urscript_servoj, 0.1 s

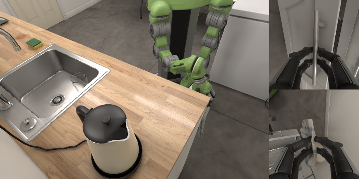R joints -7 11 72 51 138 146 93, 604 -67 741, 31 30 -90, 64 64 43, 0, tips 19 -9 144, 18 6 143, -18 9 144, -18 -8 144. L joints -51 3 7 74 162 34 3, 462 -238 398, 58 -58 -57, 40 -41 82, 0, tips 18 7 147, 18 -2 145, -18 -1 145, -18 6 145. Torso joints 350. Camera 1114 -477 1511, -67 4 -74, 15 98 -9
servoj([-0.1237, 0.1856, 1.2568, 0.8862, 2.4053, 2.5486, 1.6182]) # right
rq_move(255) # right
set_thumb([0.019, -0.009, 0.144]) # right
set_index([0.018, 0.006, 0.143]) # right
set_middle([-0.018, 0.009, 0.144]) # right
set_ring([-0.018, -0.008, 0.144]) # right
servoj([-0.8874, 0.0545, 0.1177, 1.2989, 2.8190, 0.6000, 0.0497]) # left
rq_move(255) # left
set_thumb([0.018, 0.007, 0.147]) # left
set_index([0.018, -0.002, 0.145]) # left
set_middle([-0.018, -0.001, 0.145]) # left
set_ring([-0.018, 0.006, 0.145]) # left
set_torso([0.350])

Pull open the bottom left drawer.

servoj([-0.1243, 0.1866, 1.2543, 0.8870, 2.4055, 2.5461, 1.6191]) # right
set_thumb([0.018, 0.012, 0.132]) # right
set_index([0.018, -0.021, 0.126]) # right
set_middle([-0.018, -0.020, 0.126]) # right
set_ring([-0.018, 0.022, 0.125]) # right
servoj([-0.8997, -0.1091, 0.1436, 1.4525, 2.8000, 0.6188, 0.0652]) # left
rq_move(254) # left
set_thumb([0.018, -0.022, 0.129]) # left
set_index([0.018, 0.031, 0.121]) # left
set_middle([-0.018, 0.032, 0.121]) # left
set_ring([-0.018, -0.027, 0.123]) # left
